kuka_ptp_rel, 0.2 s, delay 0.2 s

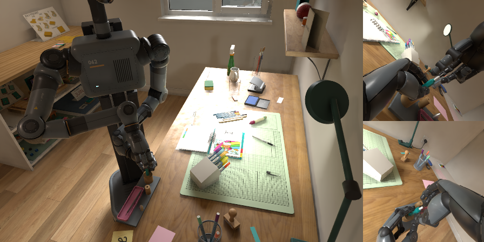R joints 51 33 -85 124 13 -90 95, 416 54 141, 0 0 -100, 99 11 0, 40, tips 17 19 124, 26 75 124, 6 75 125, -13 40 66. L joints -19 3 -53 97 77 79 7, 410 53 85, 100 -10 0, -10 -100 -1, 7, tips 17 -34 123, 25 -58 124, 6 -58 124, -14 -43 56. Torso joints 689. Base. Camera 1155 15 863, -78 22 -59, 30 95 -5

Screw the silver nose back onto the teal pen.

R: PTP_REL {A1 1.16, A2 1.60, A3 1.82, A4 1.94, A5 2.17, A6 0.66, A7 -2.56}
R: GRIP(39.8)
L: PTP_REL {A1 -0.01, A2 0.00, A3 -0.01, A4 0.05, A5 -0.01, A6 0.00, A7 -0.06}
L: GRIP(0.0)
